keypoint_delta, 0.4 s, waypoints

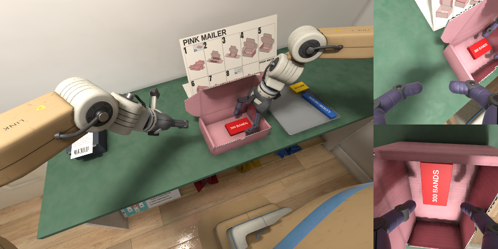R 171 543 381, -33 94 -4, 32 7 -95, 70, tips 0 -39 146, 0 48 147. L -76 456 305, 31 85 42, 95 -26 -18, 36, tips 0 27 130, 0 -26 130. Base. Camera 610, -6 83 56, 100 7 0

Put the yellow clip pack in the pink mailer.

R575441502517500513476498521t500499500i500492499 L500500500t500500500i500501500 B500500500
